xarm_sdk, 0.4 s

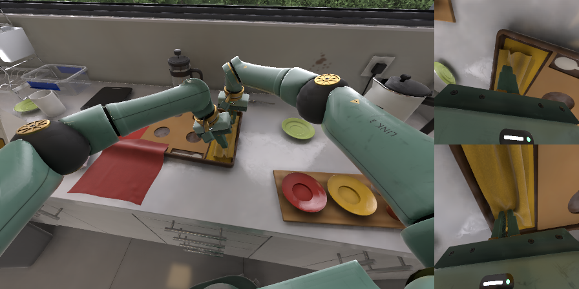R 674 -187 22, 5 -2 -100, 41 91 0, 6. L 526 -118 46, -6 -39 -92, 38 85 -38, 0. Base. Head -12 48. Camera 170 -16 455, 65 -14 -74, -21 -98 0
right.set_servo_cartesian([674.3, -187.1, 22.4, 180.0, 3.1, 156.0])
right.set_gripper_position(49)
left.set_servo_cartesian([526.0, -117.6, 46.0, -157.7, 5.4, 158.2])
left.set_gripper_position(0)
base.move(0.0, 0.0, 0.0)
head.move(-12.0, 48.0)

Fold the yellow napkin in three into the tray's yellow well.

right.set_servo_cartesian([673.9, -187.9, 20.7, 180.0, 3.0, 156.0])
right.set_gripper_position(80)
left.set_servo_cartesian([526.2, -117.7, 46.0, -157.7, 5.5, 158.2])
base.move(0.0, 0.1, 0.0)
head.move(-11.9, 48.0)
